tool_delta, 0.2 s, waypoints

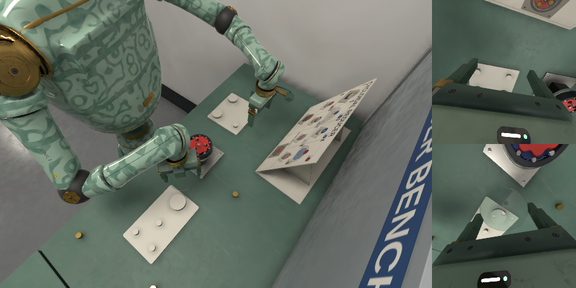R -115 702 323, 0 100 -1, 98 0 19, 97. L 162 695 576, 0 100 0, -64 0 -77, 108. Base. Camera 806, -1 84 54, 100 1 0

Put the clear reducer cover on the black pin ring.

R533520476500501480491 L500500500500500500500
